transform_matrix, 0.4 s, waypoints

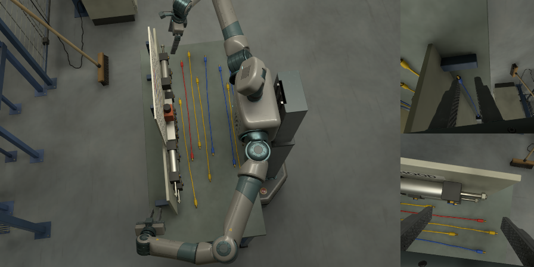R 400 -415 1208, 29 0 -96, 0 -100 0, 128. L 565 394 967, -11 -66 -74, 99 -7 -9, 28. Base. Camera 318 730 2715, 0 -38 -93, -99 10 -4
right matrix: 0.957 0.004 0.289 0.400 0.003 -1.000 0.003 -0.415 0.289 -0.002 -0.957 1.208; gripper: 0.128
left matrix: -0.008 0.994 -0.113 0.565 0.748 -0.069 -0.660 0.394 -0.664 -0.089 -0.742 0.967; gripper: 0.028
base: 0.000 0.000 0.000

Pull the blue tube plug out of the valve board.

right matrix: 0.958 0.004 0.288 0.400 0.003 -1.000 0.003 -0.415 0.288 -0.002 -0.958 1.208
left matrix: 0.046 0.946 -0.322 0.531 0.588 -0.286 -0.757 0.264 -0.808 -0.154 -0.569 0.912
